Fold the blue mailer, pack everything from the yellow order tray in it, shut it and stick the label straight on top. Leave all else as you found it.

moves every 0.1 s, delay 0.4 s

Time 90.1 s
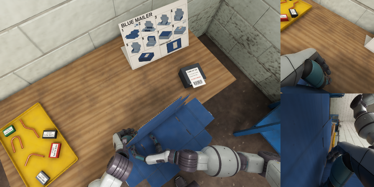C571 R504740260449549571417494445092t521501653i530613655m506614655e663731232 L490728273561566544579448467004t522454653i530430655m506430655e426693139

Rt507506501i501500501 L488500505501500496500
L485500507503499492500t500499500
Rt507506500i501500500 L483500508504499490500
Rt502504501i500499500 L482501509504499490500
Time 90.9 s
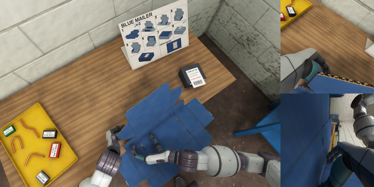C571 R504740260449549571417494445091t522502653i530613655m506614655e663731232 L482727278566559546575442467005t521455654i530430655m506430655e425691137

Rt502499500i501499500m500501500 L480498506505499489500
Rt502497500i501500500 L479497504505499489500
Rt502495500i501501500m500502500 L478495504506499489500
Rt502494500i501502500 L478495505506499488500t500501500i500499500m500499500
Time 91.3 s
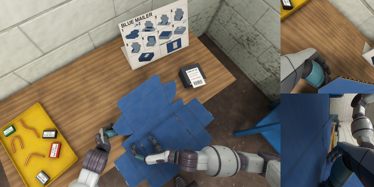C571 R504740260449550570417493445078t520512654i529609655m506610654e663731231 L473727282575543550564432464004t521454654i530430655m506430655e424689132

Rm500502500 L479496501506499489500t500502500i500498500m500498500
Rt502495500 L480496497506498490500t500501500i500499500m500499500
Ri501502500 L482495492506497492500t500504500i500496500m500496500
L482495489506497493500t500501500i500499500m500499500
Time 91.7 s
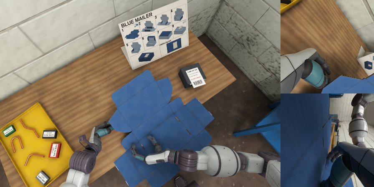C571 R504740260449550570417492445079t519511653i529609655m506611654e663731231 L465724284580529553554426459004t521454654i530430655m506430655e424689129

L483495488506497492500t500504500i500496500m500496500
Ri501502500 L484496489505497493500t500505500i500495500m500495500
Rt502497500 L490498493503498496500
hold
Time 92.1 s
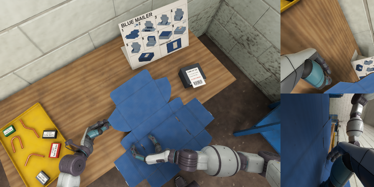C571 R504740260449550570417492445085t519506653i529610655m506613654e663731232 L456721283581510557543423453009t521457654i530427655m506427654e425690123

Ri501502500 L500501500
hold
L500500500t500501500m500499500
L504498499t500504500i500496500m500496500
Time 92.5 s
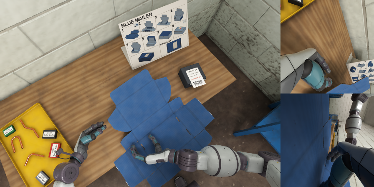C571 R504740260449550570417492445085t519506653i529611655m506613654e663731232 L450719279580501560538422450018t521461654i530423655m506423654e426691118

L508496498t500501500i500499500m500499500
L510495497t500504500i500496500m500497500e497494496
L509494497t500501500i500499500m500499500
L509494498t500504500i500496500m500496500
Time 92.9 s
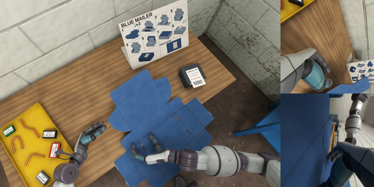C571 R504740260449550570417492445087t519505653i529611655m506613654e663731232 L451719279580500560538422450020t521462653i530422655m506421655e427691118

L510495500t501507500i500494500m500493500
L513497504t501510500i500490500m500490500
L514499509t500510500i500491500m500491500
L516500513t500506500
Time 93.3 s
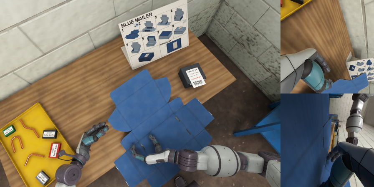C571 R504740260449549570417492445087t519505653i529611655m506613654e663731231 L455717278580501560538422450027t521465653i530418655m506418655e426688116

L516500514
L516500513
L515500512
L509501507
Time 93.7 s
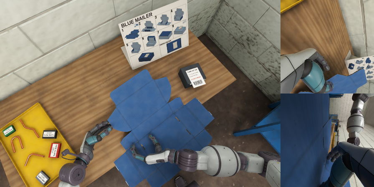C571 R504740260449549570417492445087t519505653i529611655m506613654e663731231 L459715279580501560538422450045t521474654i530409655m506409655e426689118

hold
L500500500
hold
Lt500496500i500502500m500502500
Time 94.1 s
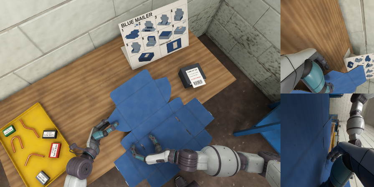C571 R504740260449549570417492445087t519505653i529611655m506613654e663731231 L467715286580500560538422450049t521477654i530407655m506407655e427693124

Lt500492500i500505500m500505500
Li500505500m500505500
Lt500494500i500505500m500505500
Lt500495500i500505500m500505500
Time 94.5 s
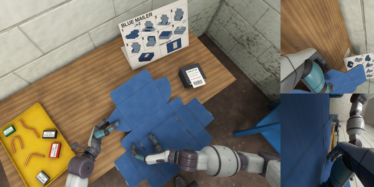C571 R504740260449549570417492445087t519504653i529612655m506613654e663731231 L467715286580501560538422450049t521477654i530407655m506407655e427693124

Lt500496500i500505500m500505500
Lt500496500i500505500m500505500
Lt500496500i500505500m500505500
Lt500495500i500505500m500505500
